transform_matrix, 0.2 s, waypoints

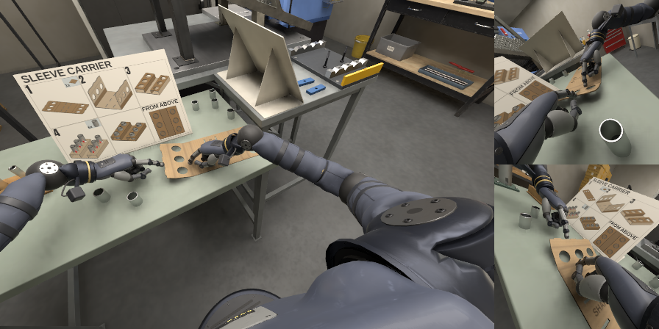R 555 -116 -3, 6 28 -96, 83 53 20, 0, tips 33 78 95, 27 107 123, 6 41 64, -10 37 59, -22 37 54. L 601 78 10, -4 -36 -93, -34 88 -32, 0, tips 33 -78 94, 32 -117 118, 5 -40 64, -10 -38 59, -22 -37 55. Base. Camera 117 -36 533, 56 -31 -77, -48 -88 0
right matrix: -0.561 0.826 0.056 0.555 0.803 0.527 0.278 -0.116 0.200 0.201 -0.959 -0.003; gripper: 0.000; thumb: 0.033 0.078 0.095; index: 0.027 0.107 0.123; middle: 0.006 0.041 0.064; ring: -0.010 0.037 0.059; little: -0.022 0.037 0.054
left matrix: -0.941 -0.337 -0.040 0.601 -0.301 0.884 -0.358 0.078 0.156 -0.325 -0.933 0.010; gripper: 0.000; thumb: 0.033 -0.078 0.094; index: 0.032 -0.117 0.118; middle: 0.005 -0.040 0.064; ring: -0.010 -0.038 0.059; little: -0.022 -0.037 0.055
base: 0.000 0.000 0.000

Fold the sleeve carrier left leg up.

right matrix: -0.562 0.826 0.030 0.553 0.803 0.537 0.258 -0.113 0.197 0.169 -0.966 0.007; index: 0.028 0.096 0.126; ring: -0.010 0.038 0.058
left matrix: -0.944 -0.327 -0.038 0.602 -0.299 0.901 -0.314 0.081 0.137 -0.285 -0.949 -0.002; index: 0.030 -0.117 0.118; ring: -0.010 -0.037 0.059
